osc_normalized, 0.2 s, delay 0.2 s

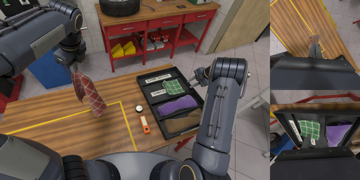R 598 -371 117, 20 40 -89, -89 -31 -34, 30. L 439 253 395, 11 29 -95, 94 -35 0, 2. Base. Head 0 52. Camera 48 -1 757, 61 0 -79, 0 -100 0

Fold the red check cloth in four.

[0.000, 0.000, 0.000, 0.000, 0.000, 0.000, 0.45, 0.000, 0.000, 0.000, 0.000, 0.000, 0.000, 1.00, 0.000, 0.000, 0.000, 0.000, 0.000]
